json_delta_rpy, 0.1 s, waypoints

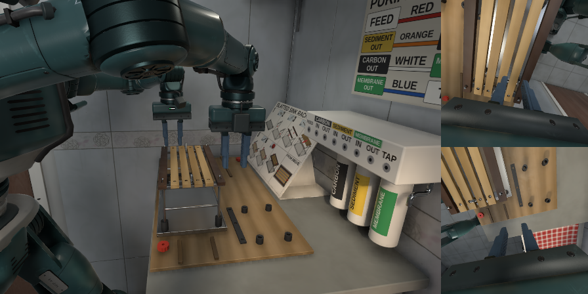R 489 6 225, 0 0 -100, 100 7 0, 30. L 339 266 193, 1 0 -100, -99 -13 -1, 30. Base. Camera 398 -526 432, 11 95 -31, 99 -10 3

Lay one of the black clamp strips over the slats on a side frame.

{"right": {"position": {"x": 26.3, "y": 18.7, "z": -53.0}, "rotation": {"roll": -0.1, "pitch": 0.0, "yaw": 0.2}}, "left": {"position": {"x": 0.8, "y": 20.9, "z": 17.4}, "rotation": {"roll": -0.2, "pitch": 0.7, "yaw": 12.3}}, "base": {"forward": 0.5, "left": 0.0, "turn_left": 0.0}}
